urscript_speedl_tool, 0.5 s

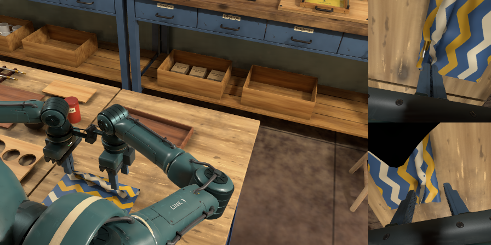R -150 760 679, 0 100 0, 33 0 95, 50. L -306 781 728, 0 100 1, -32 1 -95, 2. Base. Camera 816, 2 63 77, 100 -4 0

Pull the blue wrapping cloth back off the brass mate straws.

speedl(in_tool([0.000, 0.000, 0.000, 0.00, 0.00, 0.00]), a=5) # right
rq_move(138) # right
speedl(in_tool([0.001, -0.005, -0.015, 0.00, 0.00, 0.00]), a=5) # left
rq_move(255) # left
set_base([0.000, 0.000, 0.000])
